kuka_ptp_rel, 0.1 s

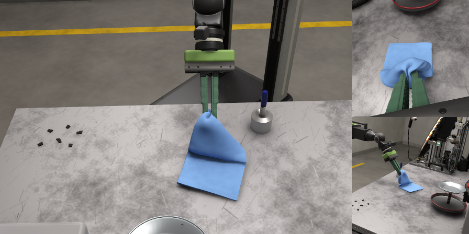R joints -39 95 5 -47 -7, 656 504 95, 49 47 -73, 69 -72 0, 8. Torso joints 633. Camera 1201 975 756, -50 -54 -68, -71 71 -4

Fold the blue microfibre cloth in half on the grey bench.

GRIP(4.6)
